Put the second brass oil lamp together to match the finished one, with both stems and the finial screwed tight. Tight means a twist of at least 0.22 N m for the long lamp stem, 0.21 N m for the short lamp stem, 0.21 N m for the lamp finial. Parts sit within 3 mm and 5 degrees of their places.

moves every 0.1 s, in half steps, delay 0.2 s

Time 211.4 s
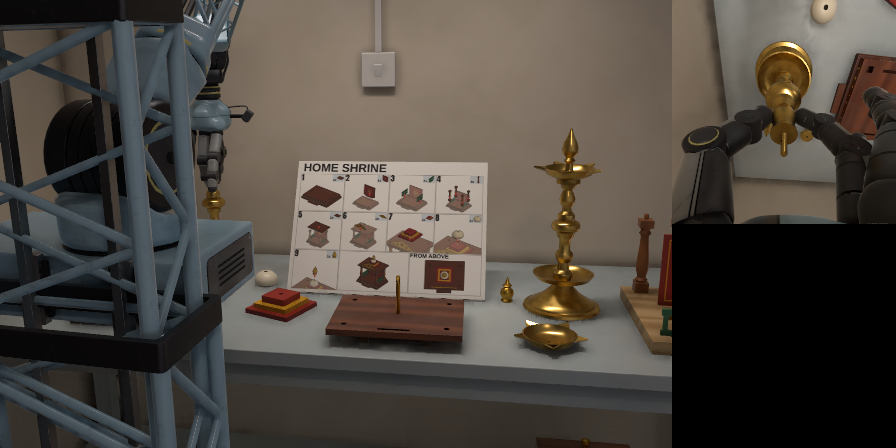C514 R429569653500600500469500405023t500476676i530594676m500522678r470595676e463446556

R500500500499600498500
R500500500500598500500
R500500500502598499500
R501500502500598500500
R501500502500600500500
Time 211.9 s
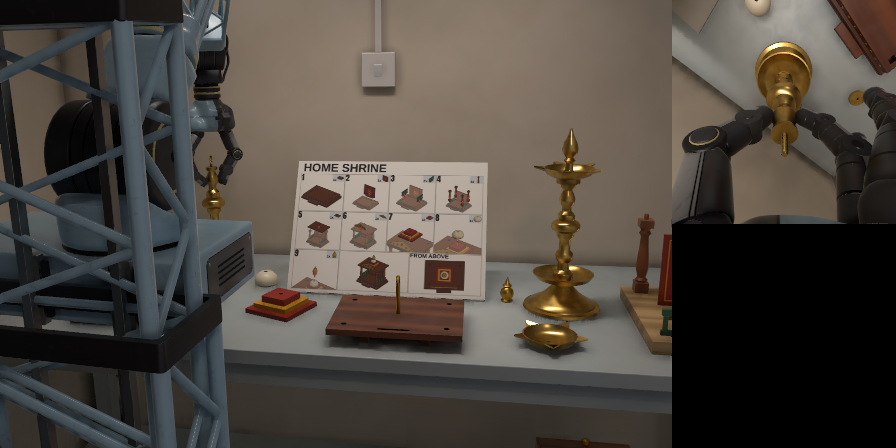C514 R429569653500600500406500465023t500476676i530594676m500523678r470595677e452442555

R501500502500600500500
R501500502499598498500
R501500502499598498500
R501500502500598500500
R501500502502598499500
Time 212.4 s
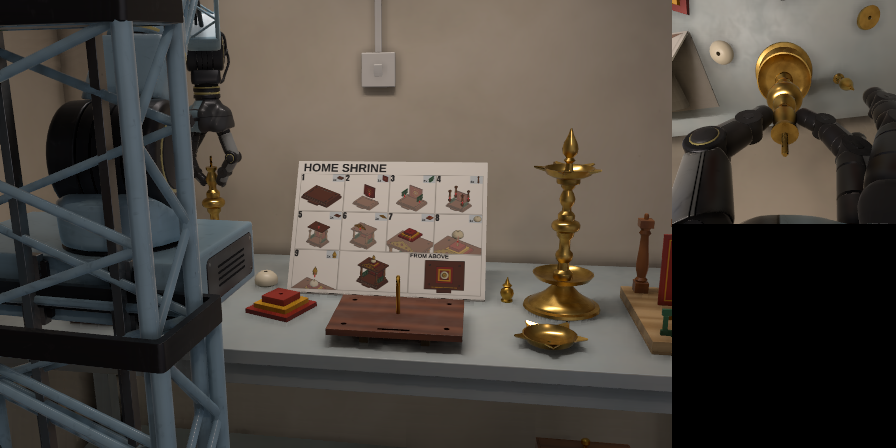C514 R428569652500600500414500551023t500476676i530594676m500523678r470595677e442441555

R501500502499600498500e452498498
R501500502499600498500
R503500501500598500500
R503500501500598500500
R503500501500598500500
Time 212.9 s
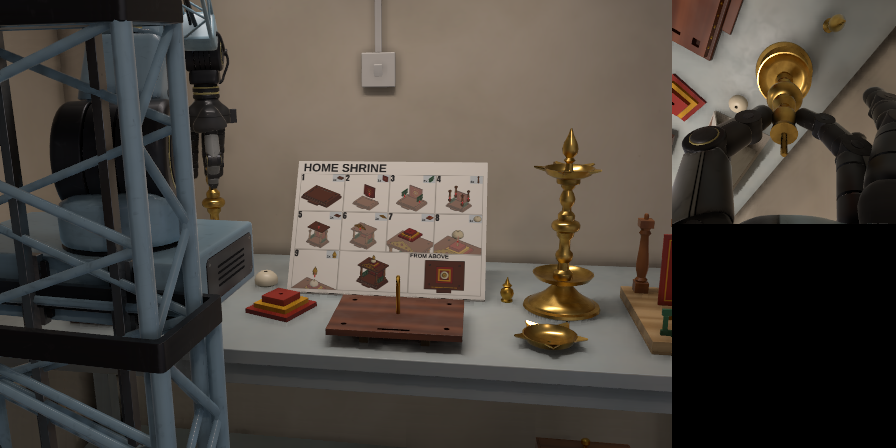C514 R428569653500600500487500599023t500476676i530594676m500522678r470595677e431440554

R502500499499598498500
R502500499499600498500
R502500499500600500500
R502500499500598500500
R504500498500598500500
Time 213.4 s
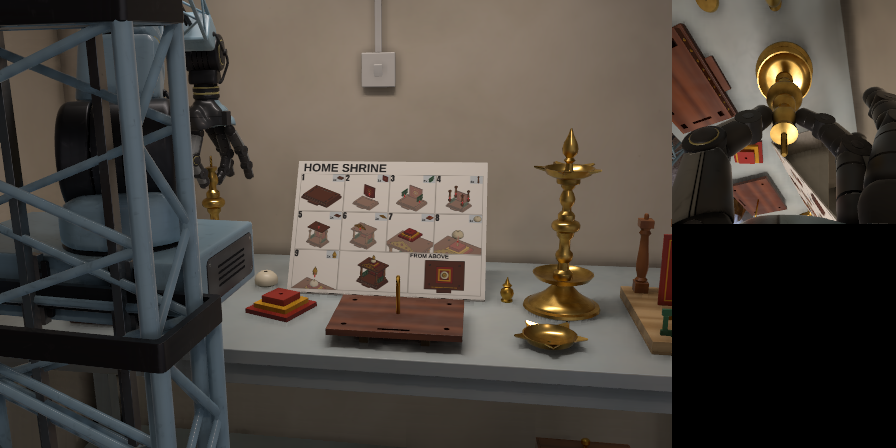C514 R428569653500600500570500572023t500476676i530594676m500522678r470595677e421441554

R502500499499598498500
R502498499499600498500
R501498497500600500500
R501498497500598500500e454514499
R501498497500598500500
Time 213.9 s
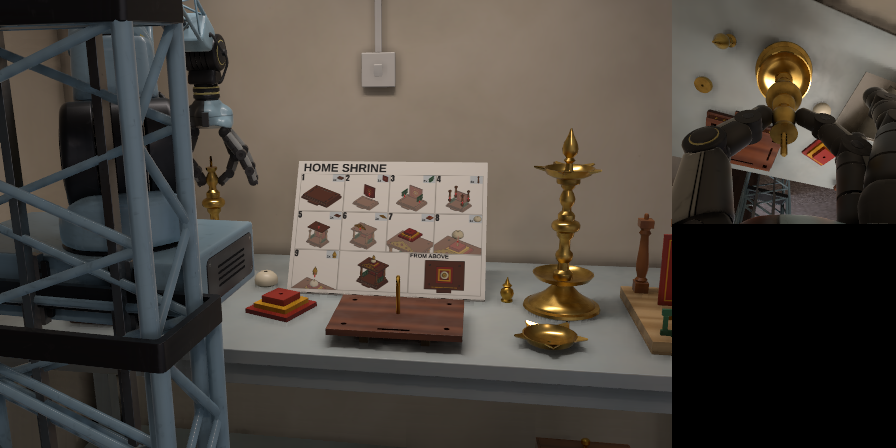C514 R428569654500600500600500490023t500476676i530594676m500522678r470595677e411443554

R501500497500598500500
R501500497500598500500
R502498499499598498500
R500498500499596498500
R500500500500584500500
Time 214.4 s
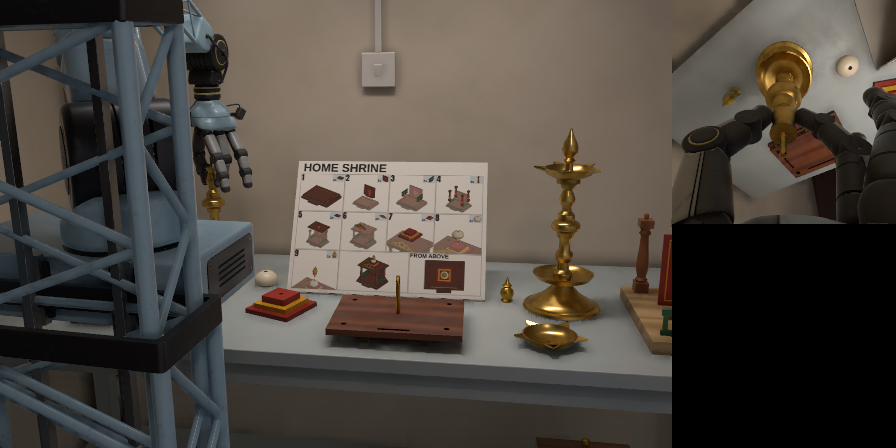C514 R429569654500600500555500416023t500475676i530594676m500522678r470595677e400448554

R500498500500570500500
R501498502500546500500
R501498502500520500500
hold
hold
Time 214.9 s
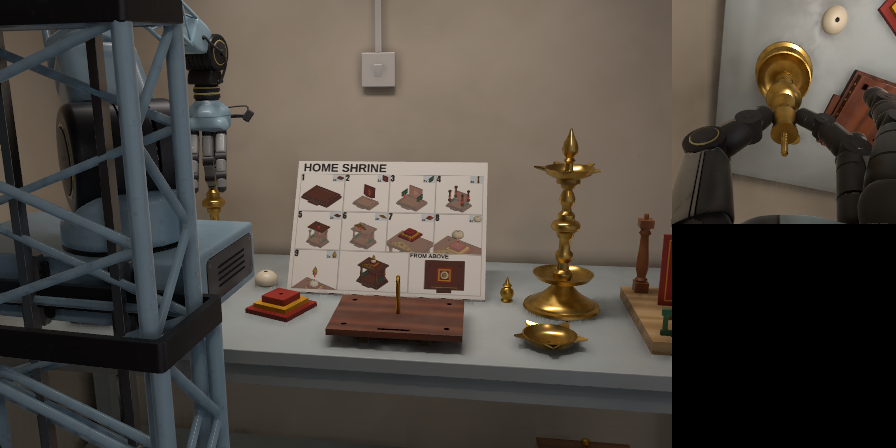C514 R429569654500600500505500400023t500476676i530594676m500523678r470595677e394451554

Rt500507498m500489497
Rt500502499m500497499
Rt500499500m500501500
hold
Rt500499500
Rt500499500m500500499
Rt500496500i500504498m500503500r500504498
Rt500492500i500513494m500507500r500513493
Rt500492500i500520489m500508500r500517490
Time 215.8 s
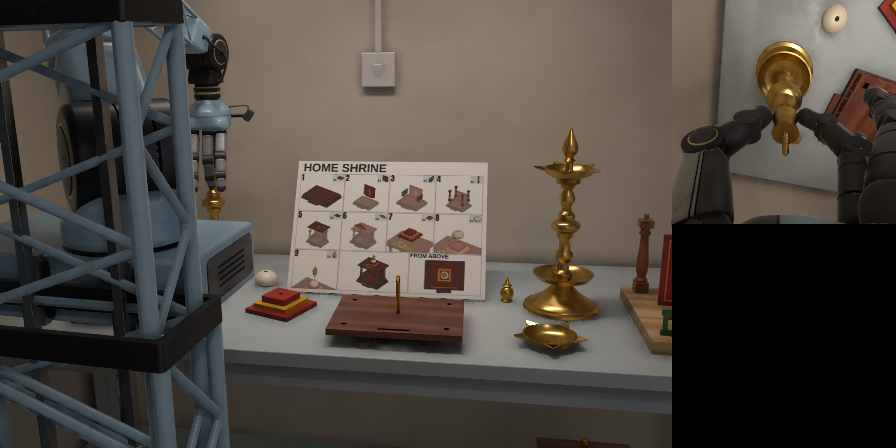C514 R429569654500600500506500400029t500473676i530595676m500526678r470596676e394451554

Ri500516490m500505500r500516490
Ri500514490m500501500r500515489
Ri500510492r500512490
Ri500507495r500509493
Ri500505496r500505496
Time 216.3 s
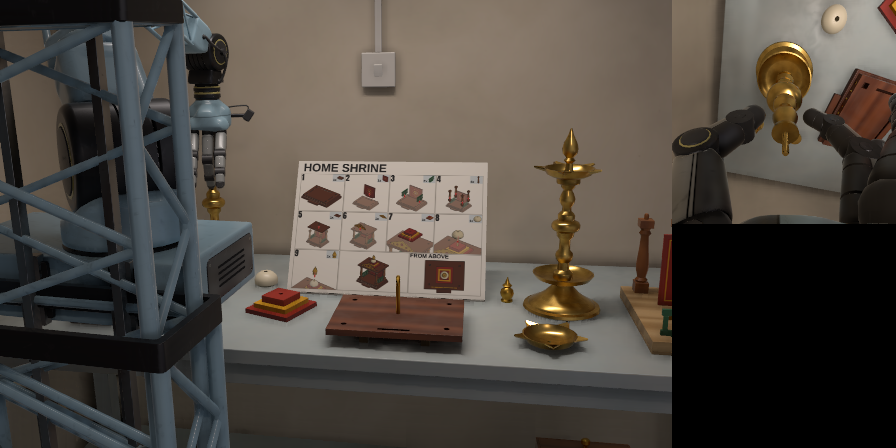C514 R429569654500600500506500400043t500466676i530619661m500532678r470619661e394451554

R502500499500494500500i500504497
R501500497500474500500
R501500497500452500500r500503497
R502500499500428500500r500504496
R503500501500414500500
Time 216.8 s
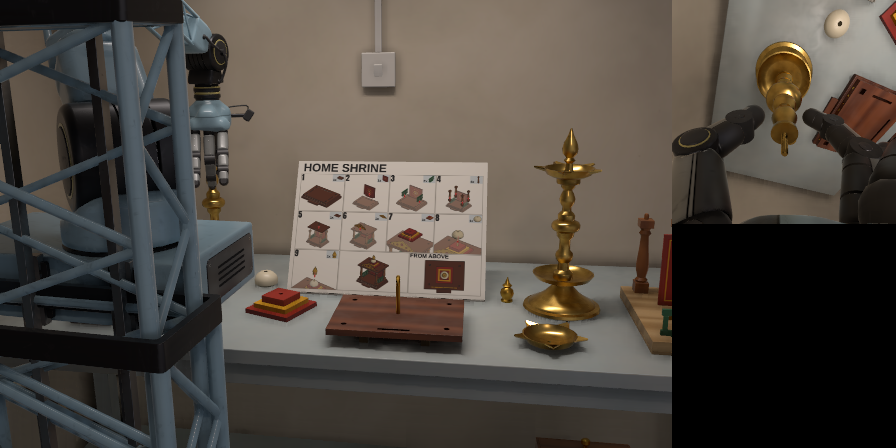C514 R429569653500600500523500403043t500466676i530625657m500532678r470621660e396450554

R500500500500406500500r500504496
R499500498500402500500r500503497e533482499
R499500498500400500500
R499498498501402502500
R500498500501402502500
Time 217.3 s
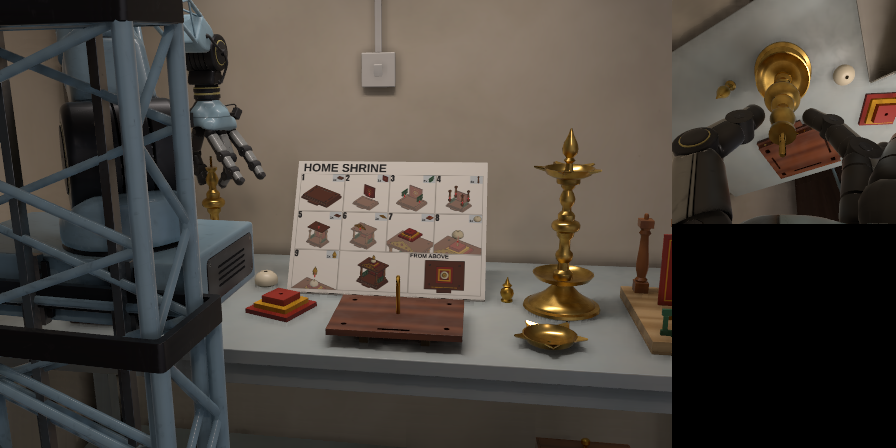C514 R428569654500600500588500453043t500466676i530625657m500532678r470621660e405445554

R501498502500402500500
R500500500500402500500r500503497
R499500498500402500500
R502500499500402500500
R500500500500402500500r500503497
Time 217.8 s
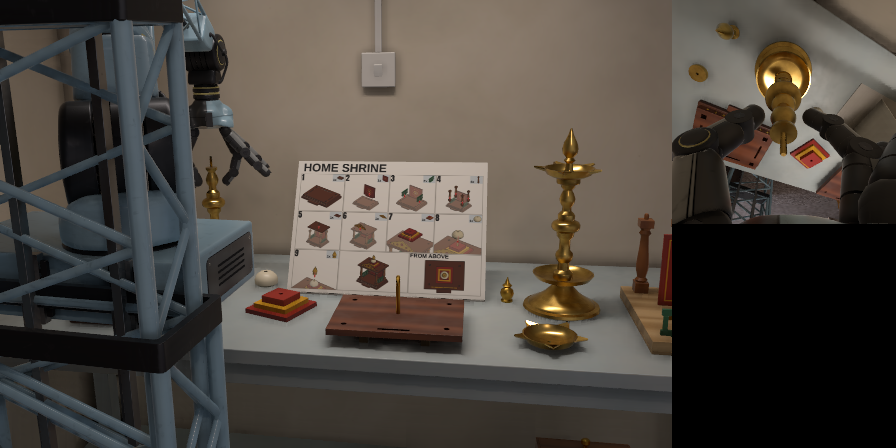C514 R428569653500600500592500540043t500466676i530625657m500532678r470620661e416442554

R500500500498402501500
R502498499498402501500r500503497
R502498499500402500500r500503497
R500498500501402502500r500503497
R500498500498402501500r500507494e534500500
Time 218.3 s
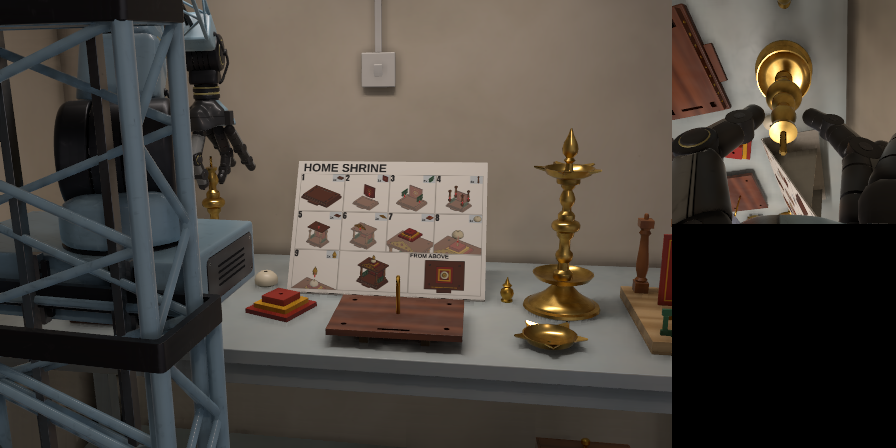C514 R428569653501600500526500596043t500466676i530625657m500532678r470618663e427440554

R503500501498402501500
R500502500500402500500r500507493
R502500499500402500500r500503497
R502500499500402500500
R502500499500402500500
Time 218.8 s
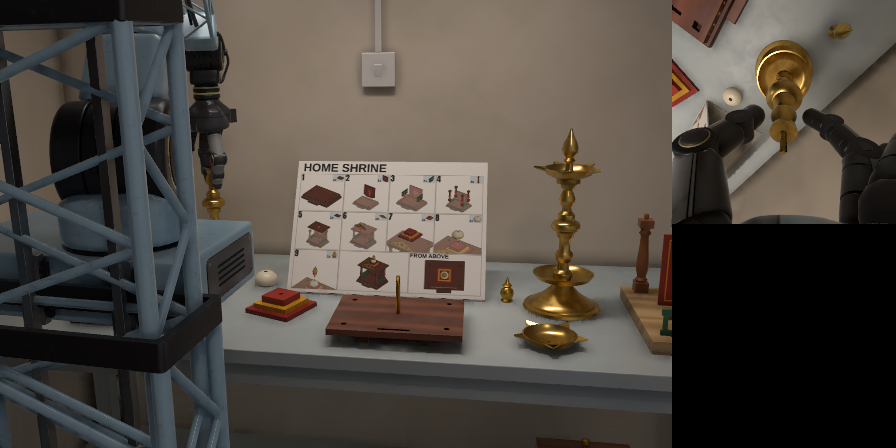C514 R429569653501600500441500581043t500466676i530625657m500532678r470622659e437440554

R502500499500402500500r500504496
R502498499498402501500
R500500500498402501500
R500500500500402500500r500503497
R500500500501402502500
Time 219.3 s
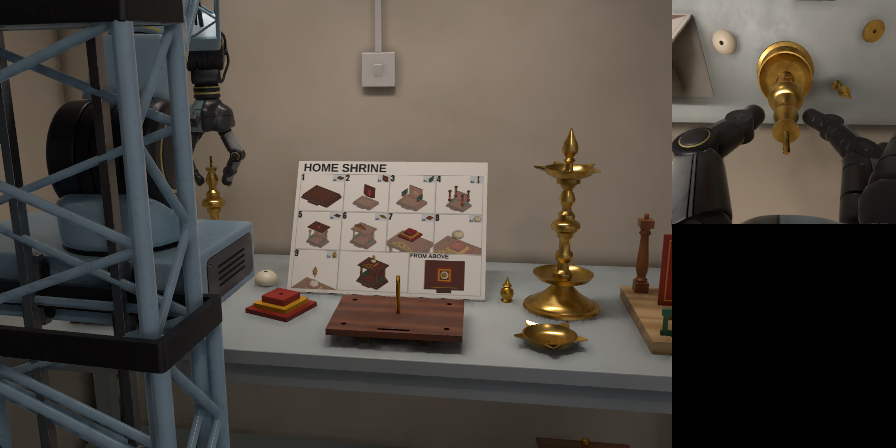C514 R429569653500600500400500504043t500466676i530625657m500532678r470622659e447442555

R500500500501402502500
R500502500500402500500r500503497
R499500498500402500500
R499500498500402500500
R502500499500402500500r500503497
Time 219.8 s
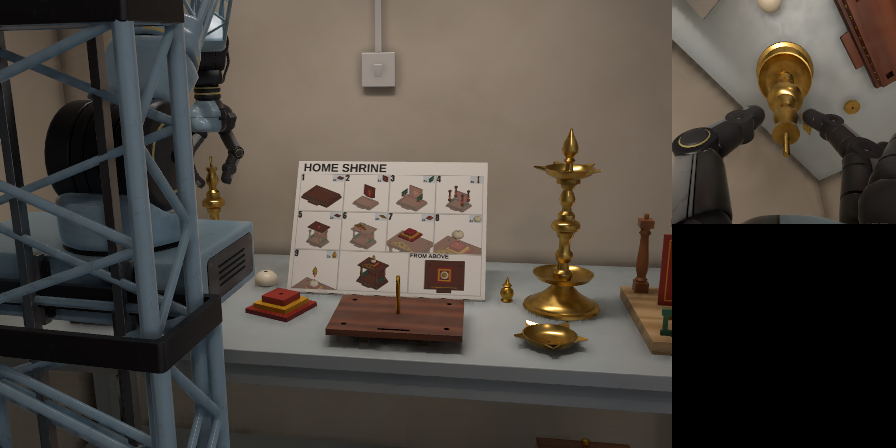C514 R429569653500600500434500424043t500466676i530625657m500532678r470621661e458444556

R500502500500402500500
R497500499500408500500
R499498498500424500500r500503497
R502498499500448500500
R500500500500476500500r500503497
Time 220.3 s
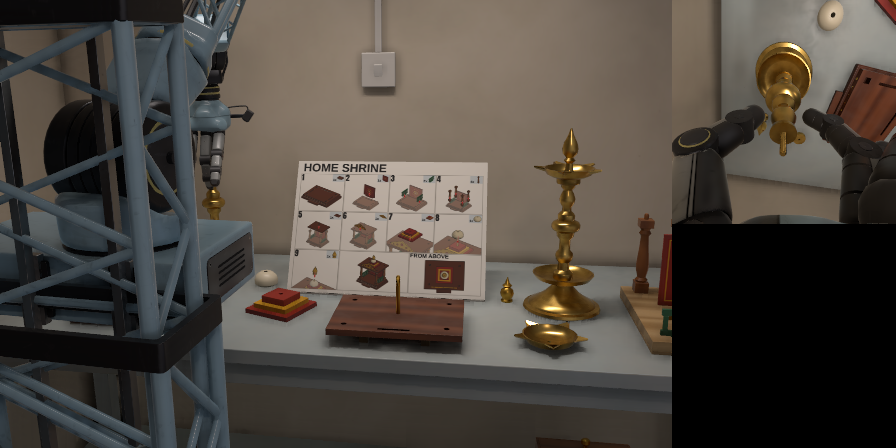C514 R429569653500600500512500401043t500466676i530625657m500532678r470619662e468448557

R500500500r500506495
hold
Rr500505496
Rt500503500m500497500r500503497
Rt500505500m500495500
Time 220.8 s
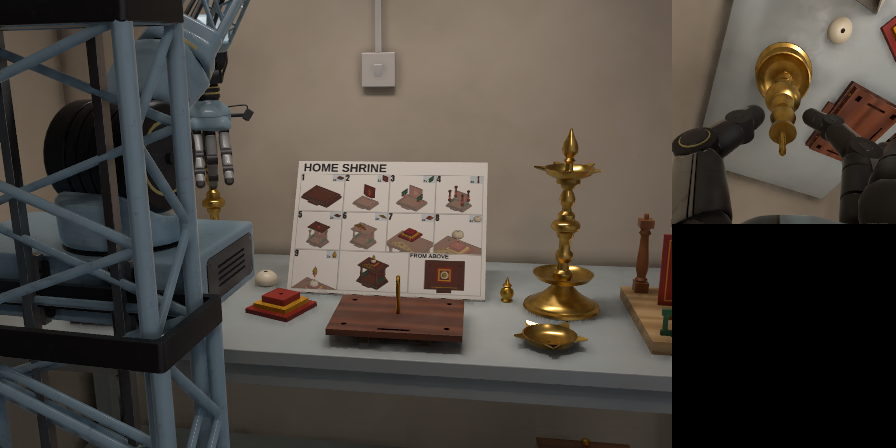C514 R429569653500600500522500403043t500466676i530625657m500532678r470623658e469449557

Rt500505500m500495500
Rt500505500m500495500
Rt500505500m500495500
Rt500505500m500495500
Rt500505500m500495500
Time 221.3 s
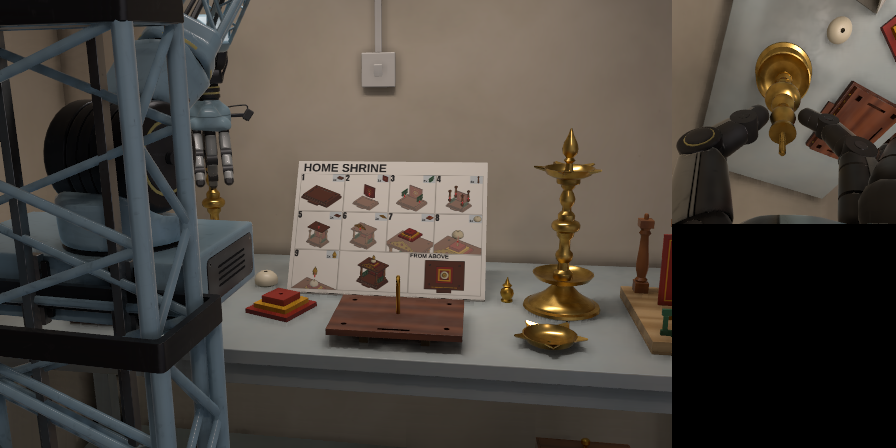C514 R429569653500600500522500402030t500472676i530625657m500525678r470625657e469449557

Rt500499500m500495500
Rt500503499i500499501m500496499r500499501
Rt500507497i500494505m500491496r500494505
Rt500512496i500493506m500486494r500493506
Ri500492506r500492506
Ri500492506r500492506
Rt500510497i500492506r500492506
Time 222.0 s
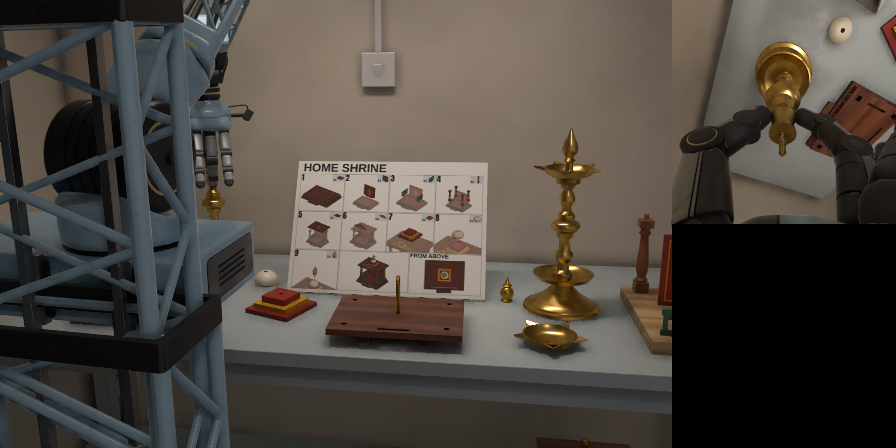C514 R429569653500600500522500402024t500474676i530619661m500521678r470619662e469449557

Ri500492505r500492505
Ri500492505r500492505
R500498500500510500500i500492505r500492505
R500498500500532500500i500492505r500492505
R500498500500558500500i500492505r500492505
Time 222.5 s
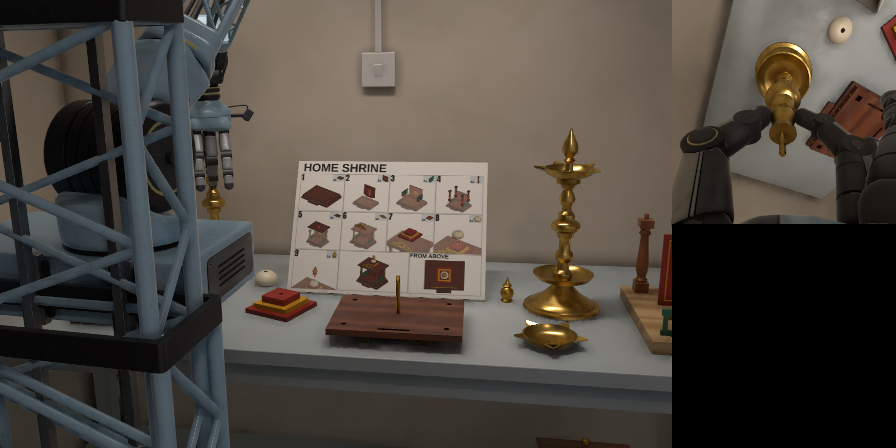C514 R429569653500600500521500402024t500474676i530607670m500521678r470607670e469449557

R502500499500580500500i500493504m500486495r500493503
R500500500500594500500
R500500500500598500500
R501498502500598500500i500499500r500498501
R501498502500598500500
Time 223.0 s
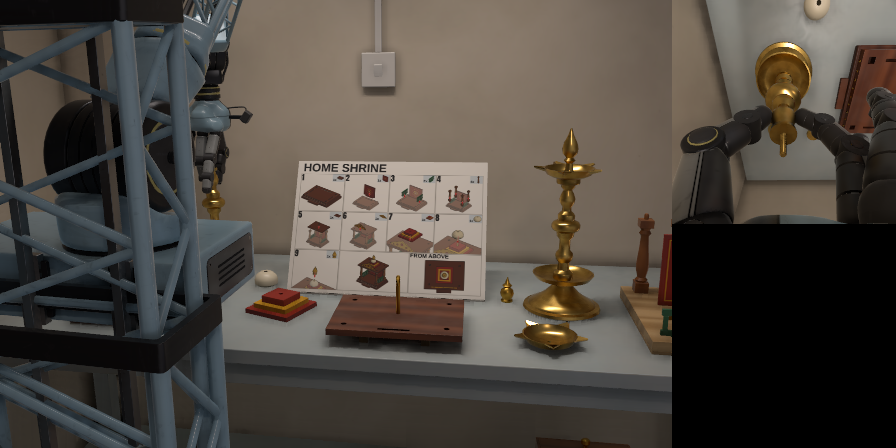C514 R429569653500600500459500409024t500475676i530597676m500522678r470596675e461445556

R501500502500600500500
R500498500500600500500i500498500
R500498500500598500500
R501500502499598498500
R503500501499598498500
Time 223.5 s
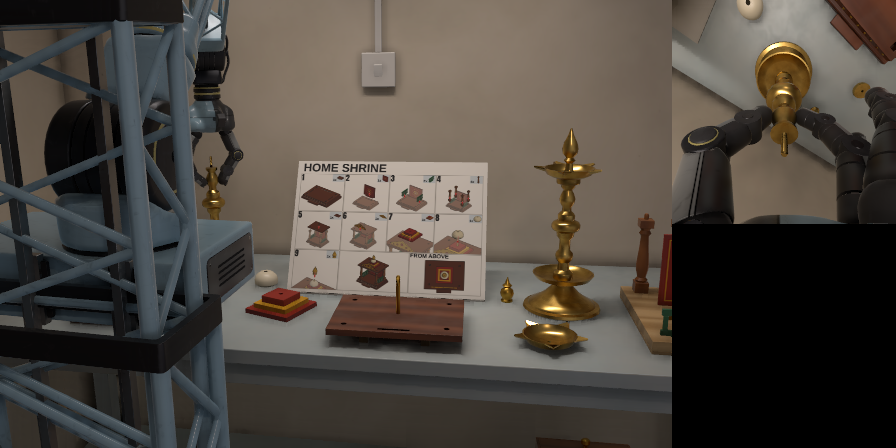C514 R429569653500600500403500475024t500475675i530595676m500522678r470595676e451442555

R503498501502600499500e451490496
R503498501502600499500
R503498501500598500500
R503498501500598500500
R504498500499598498500
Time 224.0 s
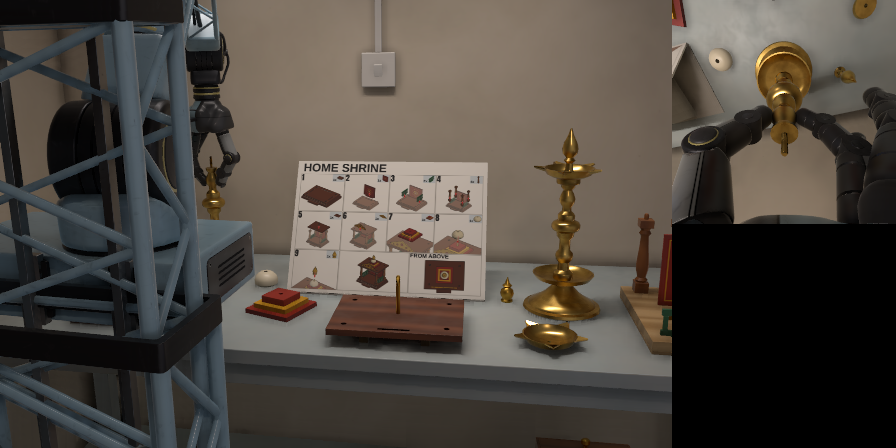C514 R428569652500600500420500560024t500475675i530594676m500522678r470595676e439440554

R504498500499600498500
R504498500500600500500
R504498500500598500500
R504500500499598498500
R504500500499598498500
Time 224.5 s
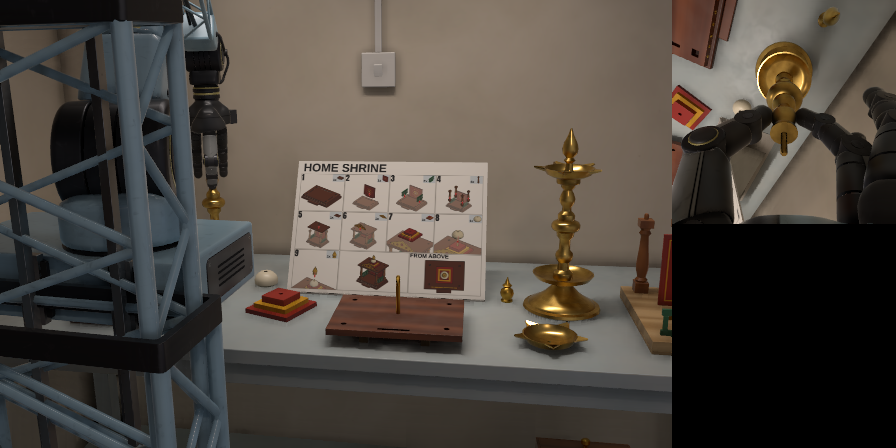C514 R428569653500600500498500600024t500475675i530594676m500522678r470595676e429440554

R504498498500600500500
R504498498500600500500
R504498498500598500500
R502498499499598498500
R502500499499598498500
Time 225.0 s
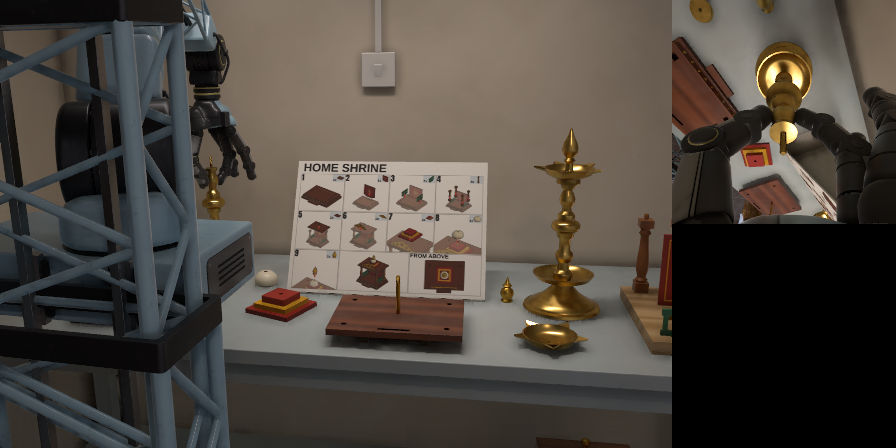C514 R428569653500600500577500564024t500475676i530594676m500522678r470595676e419441554

R502500499500600500500
R501500497500600500500
R501500497500598500500
R499500498499598498500e451516501
R502500499500598500500
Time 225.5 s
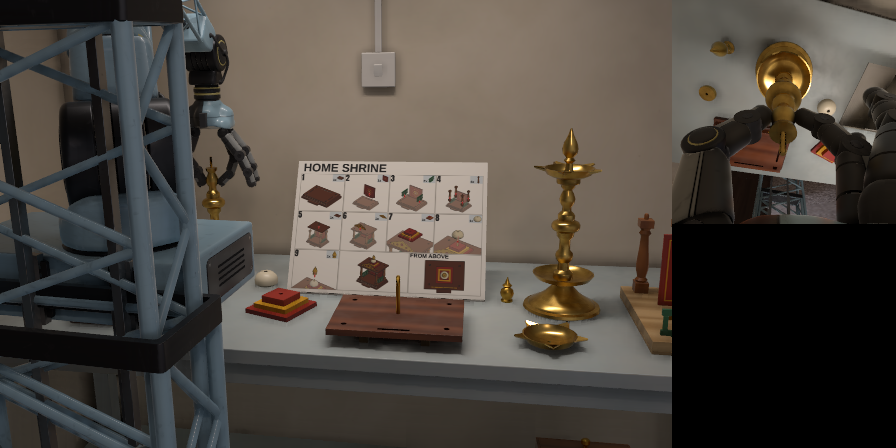C514 R428569654500600500598500480024t500475676i530594676m500521678r470595676e409444554

R500500500500598500500
R502500499500598500500
R500500500499596498500
R500500500499584498500
R500498500500568500500
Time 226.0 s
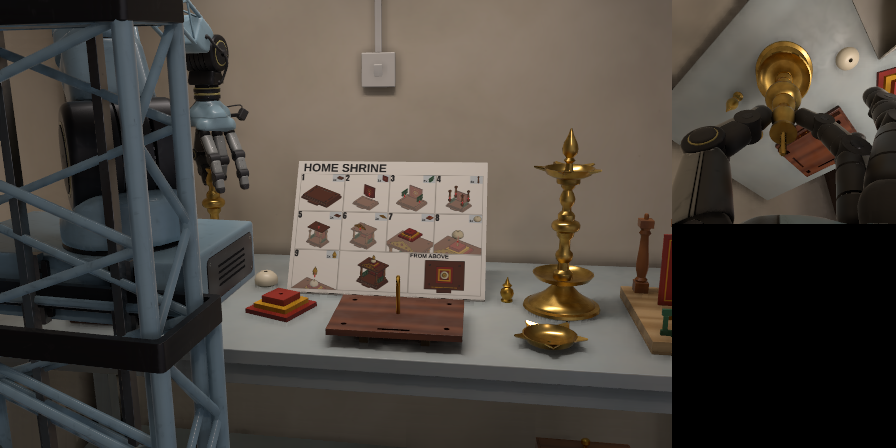C514 R429569653499600500546500411024t500475676i530594676m500522678r470595676e398449554

R501498502500542500500
R501500502500518500500
Rt500508498m500487496
R500498500t500508497m500486495
Rt500508498
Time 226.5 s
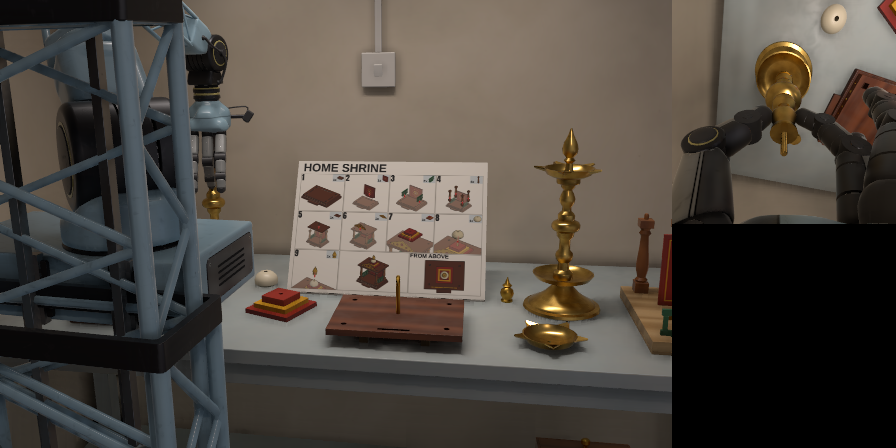C514 R429569654500600500505500400023t500475675i530594676m500522678r470595676e394451555

Rt500504499m500494498
Rt500500499m500500501
Rt500499500m500501500
hold
Rt500499500m500500499
Rt500498500i500504498m500502500r500504498
Rt500494500i500509496m500506500r500509496
Rt500493500i500519490m500508500r500517491
Ri500519489m500506500r500516490
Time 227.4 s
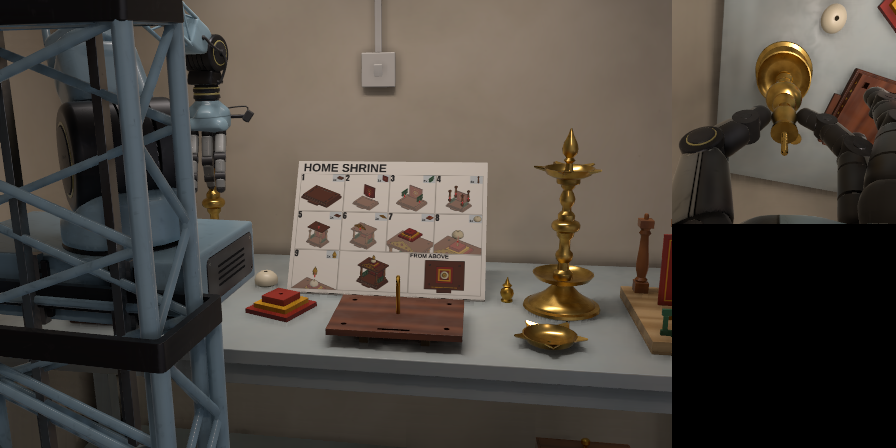C514 R429569654500600500505500400031t500472676i530598674m500526678r470598675e394451554

Ri500517488r500515490
Ri500512491r500513490
Rt500499500i500508494r500510492
hold
Ri500501499r500503497
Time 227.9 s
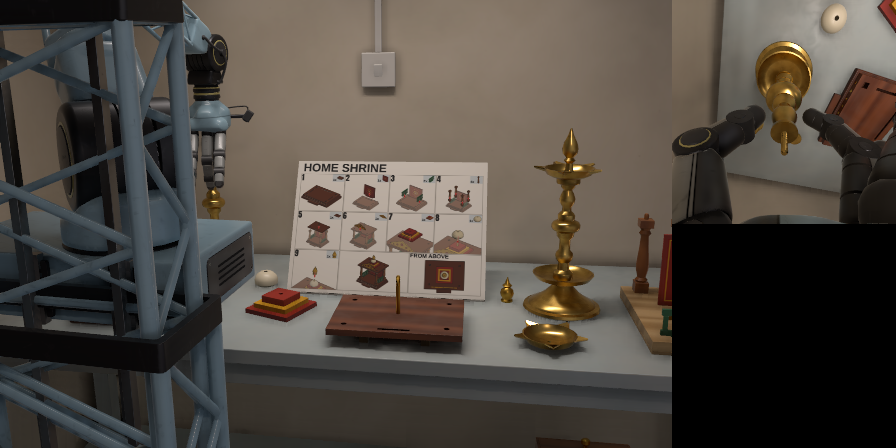C514 R429569654500600500505500400043t500466676i530623658m500532678r470621660e394451554

R500500500500484500500
R500500500500460500500i500501499r500501499
R502498499500434500500i500503497
R502500499500418500500e529486499
R502500499500408500500
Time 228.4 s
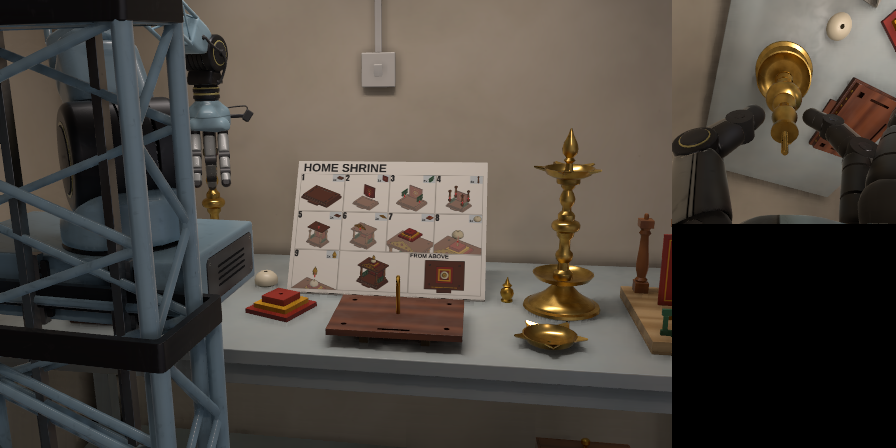C514 R429569654500600500531500405043t500466676i530622659m500532678r470625657e397449554

R500500500500406500500
R502498499500406500500
R502498499501404502500
R500500500501402502500
R502500499500402500500
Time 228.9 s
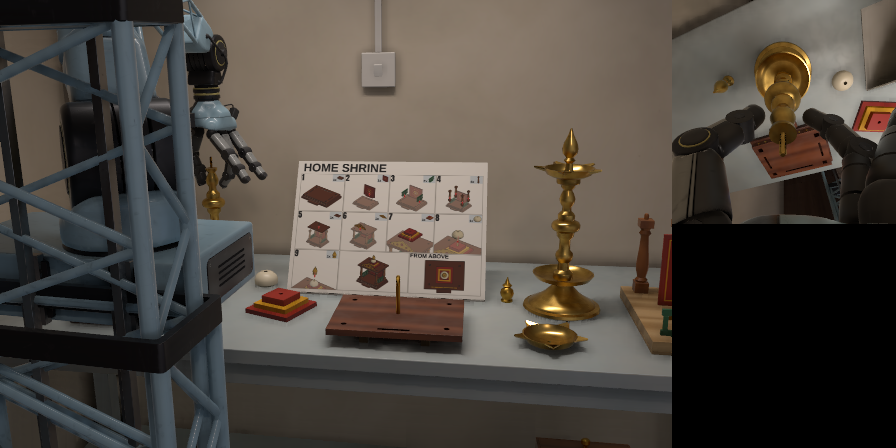C514 R428569654500600500592500461043t500466676i530622659m500532678r470625657e407445554

R499500498500402500500
R499498498500402500500
R502500499500402500500
R502500499498402501500
R500500500498402501500
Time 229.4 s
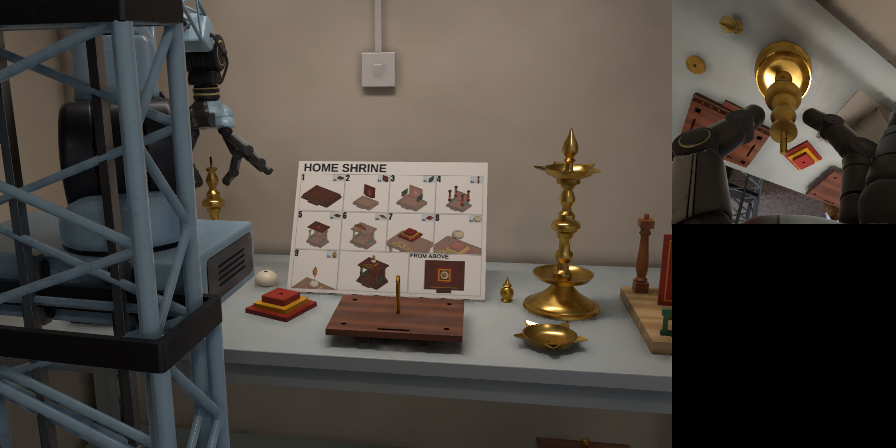C514 R428569653501600500588499548043t500466676i530622659m500532678r470625657e417442554

R501498502500402500500
R501498502501402502500
R502498499500402500500e534496500
R502500499500402500500
R499500498500402500500
